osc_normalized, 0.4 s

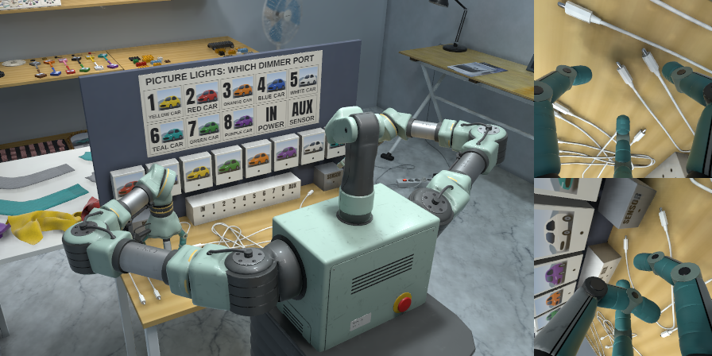R 583 -438 159, 65 11 -75, -76 16 -64, 32, tips 0 28 102, 19 11 147, -19 11 147. L 515 214 55, 0 0 -100, 66 75 0, 81, tips 0 54 146, 39 -23 147, -39 -23 147. Base. Camera -626 583 924, 76 -45 -47, -51 -86 0

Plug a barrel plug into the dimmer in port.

[-0.159, 0.382, 0.208, 0.228, -0.009, 0.011, 0.54, 0.000, 0.000, 0.000, 0.000, 0.000, 0.000, 0.000, 0.000, 0.000, 0.001, 0.003, -0.028, 0.000, 0.000, 0.000, 0.33, 0.000, -0.086, 0.000, -0.071, 0.042, 0.001, 0.077, 0.041, 0.001, 0.000, 0.000, 0.000]
